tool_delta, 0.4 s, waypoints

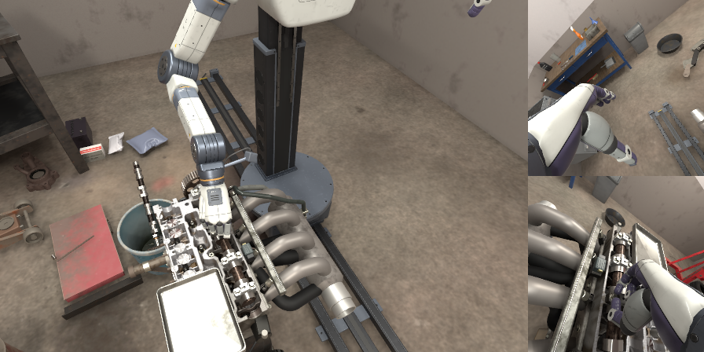R -107 738 489, 0 100 -1, 16 -1 -99, 0, tips 16 35 106, 19 55 107, 6 43 67, -10 40 60, -21 39 54. L 364 216 508, 0 100 0, -44 0 90, 96, tips 15 12 123, 21 -106 124, 4 -106 125, -13 -107 122, -28 -104 102. Base. Camera 1474, -1 74 68, 100 1 0

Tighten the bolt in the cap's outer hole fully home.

R502501503501500429505t500497501i500506500m500500503r500500502l500500502 L501500500 B500500500
